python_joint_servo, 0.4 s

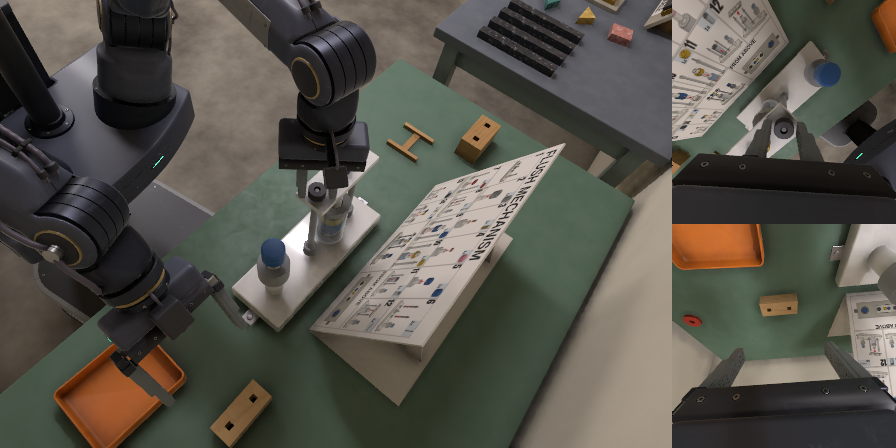R joints -31 20 -29 104 -34 29 34, 554 -228 183, 56 -8 -83, 15 99 0, 110. L joints -38 47 -26 56 0 86 140, 555 42 228, 0 0 -100, -85 -53 0, 33. Torso joints 404. Base. Camera 714 -297 758, -17 49 -86, 86 50 11
right.servo_j([-0.540, 0.352, -0.505, 1.812, -0.585, 0.502, 0.598])
right.gripper.move(0.110)
left.servo_j([-0.656, 0.822, -0.457, 0.983, -0.004, 1.498, 2.448])
left.gripper.move(0.033)
torso.move(0.404)
base.move(0.000, 0.000, 0.000)

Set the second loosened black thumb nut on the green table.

left.servo_j([-0.594, 0.801, -0.320, 0.987, -0.100, 1.501, 1.834])
